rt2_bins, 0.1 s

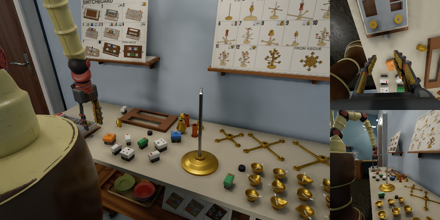R 493 121 106, 0 1 -100, 95 -32 0, 57. Base. Camera -246 -476 593, 85 28 -45, 28 -96 -5

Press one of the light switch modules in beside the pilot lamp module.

0 120 110 128 129 127 126 145 128 128 128
